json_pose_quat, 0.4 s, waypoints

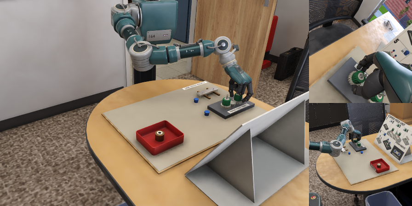R 587 205 54, 0 0 -100, 87 49 0, 41, tips 15 19 124, 24 75 126, 6 75 126, -10 41 62, -22 40 56. Base. Camera 1387 -448 566, -82 29 -49, 32 95 1
{"arm": {"position": [0.587, 0.205, 0.054], "rotation": [0.002, 0.507, 0.862, -0.001], "gripper": 0.041, "thumb": [0.015, 0.019, 0.124], "index": [0.024, 0.075, 0.126], "middle": [0.006, 0.075, 0.126], "ring": [-0.010, 0.041, 0.062], "little": [-0.022, 0.040, 0.056]}, "base": [0.000, 0.000, 0.000]}

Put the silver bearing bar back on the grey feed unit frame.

{"arm": {"position": [0.583, 0.203, 0.099], "rotation": [0.001, 0.516, 0.856, -0.001], "middle": [0.006, 0.075, 0.125], "ring": [-0.010, 0.040, 0.065], "little": [-0.022, 0.040, 0.059]}}
